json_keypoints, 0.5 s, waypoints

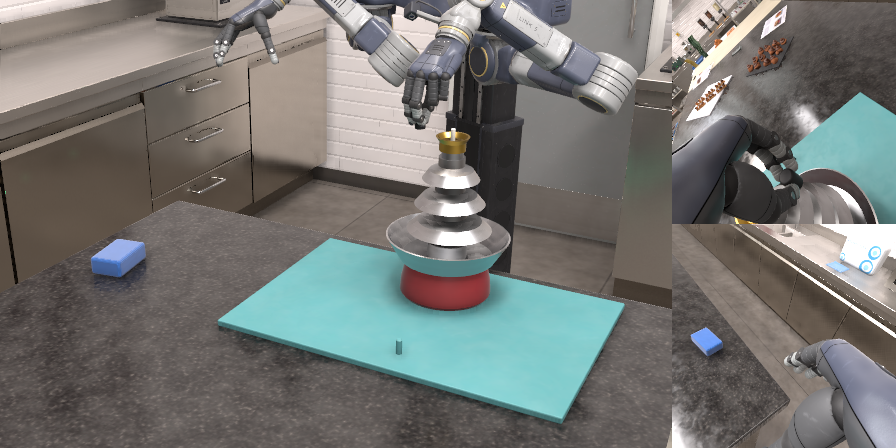R 473 -152 334, 24 34 -91, 82 -57 0, 96, tips 15 -12 123, 21 106 124, 4 106 125, -13 107 122, -28 104 102. L 461 378 326, 10 3 -99, -95 -29 -10, 9, tips 15 -36 124, 24 -61 125, 6 -59 125, -10 -42 56, -22 -42 51. Base. Camera 1535 1495 776, -57 -72 -39, -78 62 0
{"right": {"points": [444.4, -193.6, 443.3, 425.0, -119.6, 334.3, 520.5, -185.3, 334.3], "thumb": [15.0, -12.0, 123.1], "index": [21.1, 105.6, 124.2], "middle": [4.0, 106.2, 125.3], "ring": [-12.5, 106.7, 121.6], "little": [-28.1, 104.4, 102.2]}, "left": {"points": [448.5, 375.0, 445.1, 446.6, 374.0, 324.3, 474.4, 382.5, 327.3], "thumb": [14.8, -35.6, 123.5], "index": [24.4, -60.5, 125.0], "middle": [5.8, -59.2, 124.5], "ring": [-9.9, -42.4, 55.7], "little": [-21.6, -41.5, 51.1]}, "base": [0.0, 0.0, 0.000]}

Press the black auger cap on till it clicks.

{"right": {"points": [444.4, -193.6, 443.6, 425.1, -119.5, 334.5, 520.6, -185.3, 334.5]}, "left": {"points": [437.6, 443.6, 468.8, 440.0, 444.7, 348.4, 459.0, 450.5, 350.5], "thumb": [17.8, -61.7, 111.5], "index": [21.3, -44.5, 119.0], "middle": [5.2, -46.1, 118.4], "ring": [-9.9, -43.4, 55.7], "little": [-20.9, -40.6, 51.7]}, "base": [0.1, 0.0, 0.000]}
